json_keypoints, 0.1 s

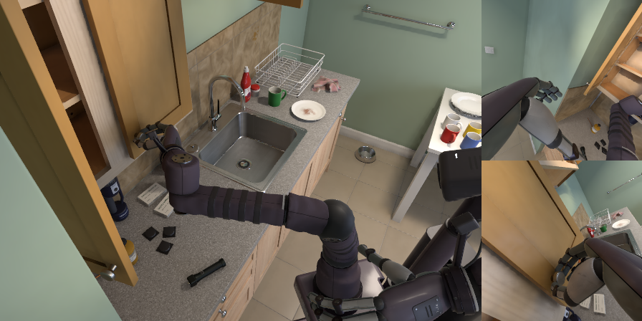R 613 -477 1481, 72 -61 -34, -65 -76 0, 19, tips 15 27 139, 22 60 140, 3 62 140, -12 58 136, -28 60 121. L 294 66 1574, 38 -72 -58, -88 -48 1, 114, tips 15 24 137, 21 -109 141, 4 -109 141, -13 -110 136, -28 -111 118. Camera 528 279 2095, -19 -69 -70, -97 25 1
{"right": {"points": [526.3, -404.1, 1521.7, 625.5, -461.8, 1481.4, 600.1, -492.0, 1481.3], "thumb": [15.4, 26.9, 138.5], "index": [22.0, 60.2, 139.8], "middle": [3.3, 62.5, 139.8], "ring": [-12.2, 57.8, 136.0], "little": [-27.5, 60.2, 120.6]}, "left": {"points": [248.1, 152.5, 1643.3, 235.1, 34.4, 1574.1, 353.2, 98.2, 1573.2], "thumb": [15.0, 24.4, 137.4], "index": [21.1, -109.3, 140.6], "middle": [4.0, -109.3, 140.5], "ring": [-12.6, -110.0, 135.9], "little": [-28.1, -111.1, 118.1]}}

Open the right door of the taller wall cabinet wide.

{"right": {"points": [495.2, -399.7, 1522.0, 594.3, -455.5, 1481.6, 579.8, -475.6, 1481.5], "thumb": [19.0, 58.6, 127.2], "index": [20.1, 42.7, 132.6], "middle": [3.9, 51.2, 136.1], "ring": [-12.2, 57.1, 136.0], "little": [-27.5, 59.6, 120.6]}, "left": {"points": [247.9, 152.3, 1643.4, 235.0, 34.3, 1574.1, 353.0, 98.1, 1573.4]}}
